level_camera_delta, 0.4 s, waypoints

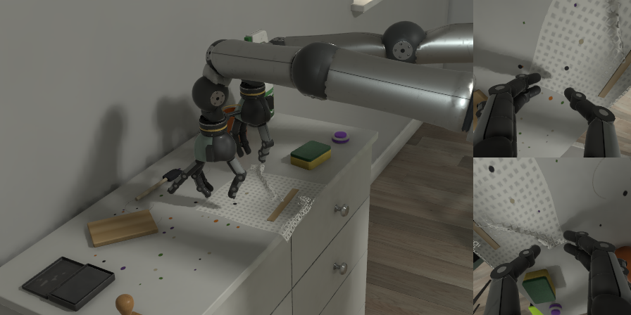R 6 718 1443, -1 100 0, -59 -1 81, 38, tips 0 -28 145, 23 27 147, 0 27 147, -23 102 129. L -78 727 1273, 1 100 0, 98 -1 -20, 38, tips 0 29 145, 23 -27 147, 0 -27 147, -23 -103 129. Camera 776, -2 45 89, 100 5 0

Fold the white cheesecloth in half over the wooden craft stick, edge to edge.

R500500500500500500499t500500500i500500500m500500500r500500500 L476500501500495501499t500500500i500500500m500500500r500500500
